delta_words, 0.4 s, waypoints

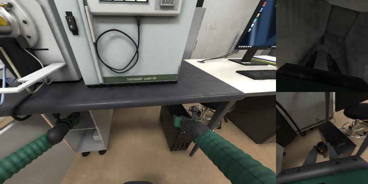R 259 467 399, 13 59 80, 99 0 -16, 35. L -466 528 465, -29 43 85, 95 0 33, 36. Base. Head 0 34. Camera 638, 0 57 82, 100 0 0

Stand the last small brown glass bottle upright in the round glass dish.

R right 0 tipaway 0 close 6 L left 40 down 31 away 147 ccw 13 B500500500
